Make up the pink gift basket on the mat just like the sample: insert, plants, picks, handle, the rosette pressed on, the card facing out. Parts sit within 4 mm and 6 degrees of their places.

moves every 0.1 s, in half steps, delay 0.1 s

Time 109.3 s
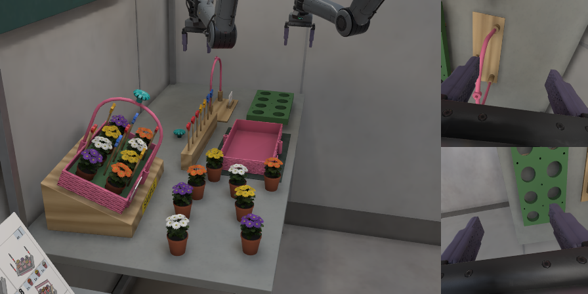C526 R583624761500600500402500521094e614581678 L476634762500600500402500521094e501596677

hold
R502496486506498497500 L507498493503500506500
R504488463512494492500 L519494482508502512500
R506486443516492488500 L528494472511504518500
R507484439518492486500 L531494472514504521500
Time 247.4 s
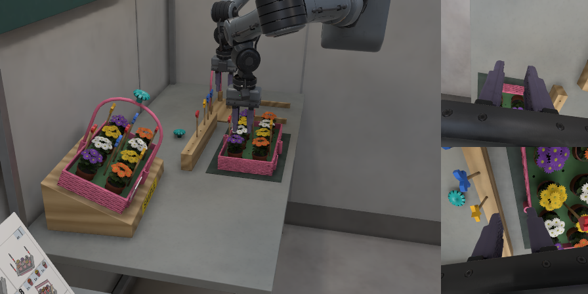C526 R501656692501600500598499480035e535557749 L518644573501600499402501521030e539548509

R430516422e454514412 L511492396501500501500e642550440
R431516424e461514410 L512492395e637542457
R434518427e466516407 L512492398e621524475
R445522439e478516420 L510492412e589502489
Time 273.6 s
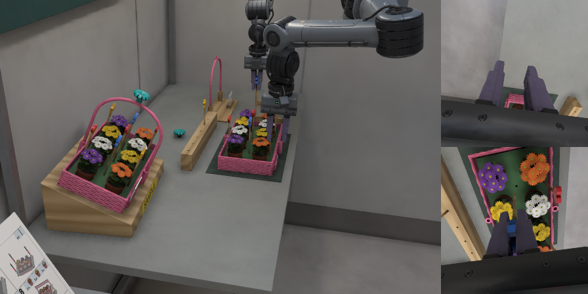C526 R538657695502600497598497479011e550553759 L540641558500600500402500521030e596556515

R499536501
R499510501
R500500500
hold
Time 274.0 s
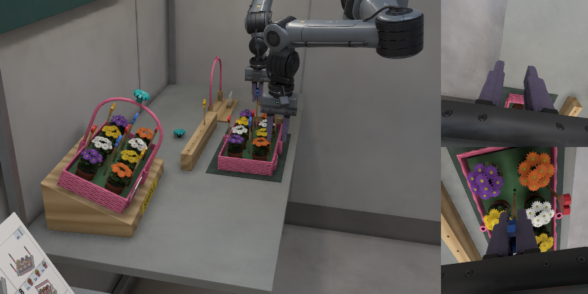C526 R538663695502600497598498479011e550555758 L540641558500600500402500521030e596556515

hold
hold
R500512500
R501526499
R501528499
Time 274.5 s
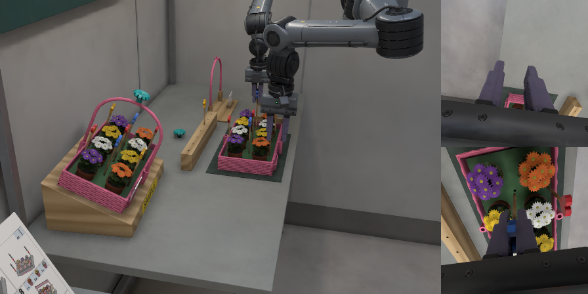C526 R538666695502600497598497479011e549557758 L540641558500600500402500521030e596556515

R501522499
R500514500
R500510500
R500510500
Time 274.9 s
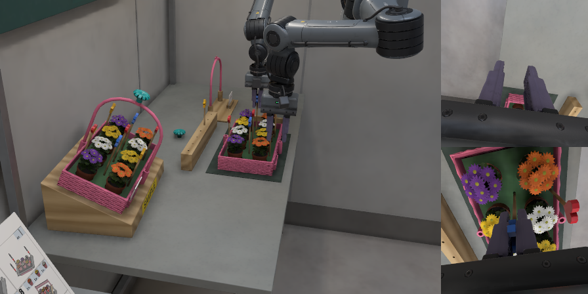C526 R538670695502600497598497479011e549560757 L540641558500600500402500521030e596556515

R500512500
R500518500
R500524500
R501526499
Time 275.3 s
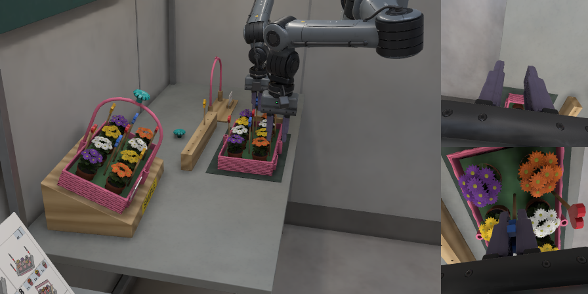C526 R538674695502600497598497479011e549563756 L540641558500600500402500521030e596556515

R501522499
R500514500
hold
hold
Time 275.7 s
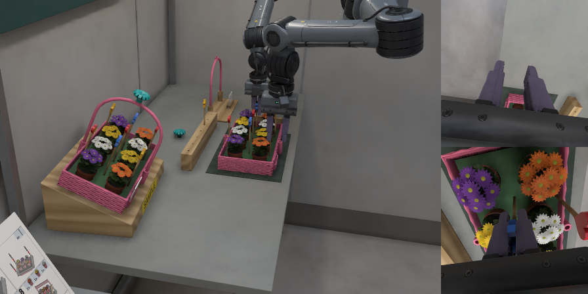C526 R538677695502600497598498479011e549565756 L540641558500600500402500521030e596556515

hold
R500500500500500500519
hold
hold
hold
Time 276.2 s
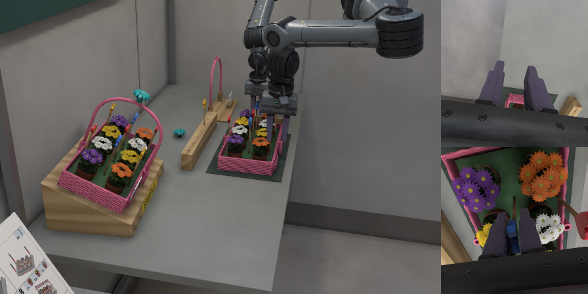C526 R538677695502600497598498479031e549565756 L540641558500600500402500521030e596556515

hold
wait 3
R500470500
R499436499e499454510
R489416501e499438510
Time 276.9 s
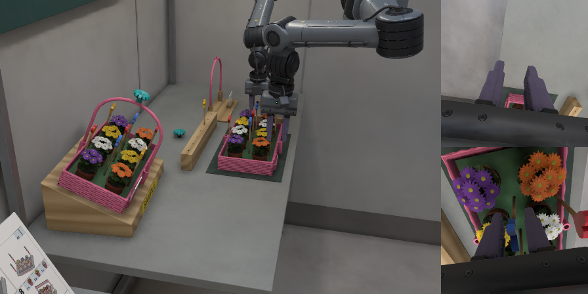C526 R538672695502600497598498479030e549560757 L541641558500600500402500521030e596556515

R476416502
R446438505
R418466507500500500505
R403490506501500501500
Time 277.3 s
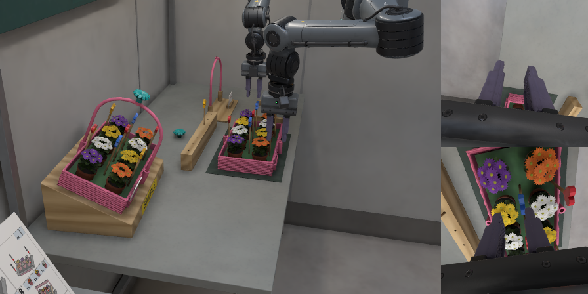C526 R529657696502600497598498479030e549551757 L540641558500600500402500521030e596556515

R400506506e483498460
R401512507503500500500
R400510509503500503500
R401510507503500503500
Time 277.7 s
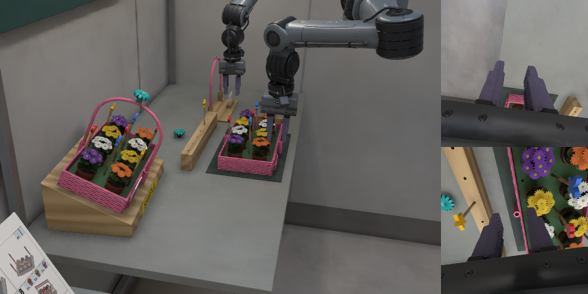C526 R507658697502600499598498479035e545552747 L541641558500600500402500521030e596556515

R407514507
R424518506
R446522505
R472516504
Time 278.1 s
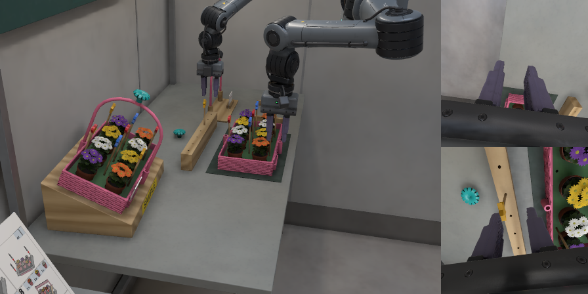C526 R489661699501600499598499479035e542557735 L540641558500600500402500521030e596556515

hold
hold
hold
R499532499500500503500e498516490
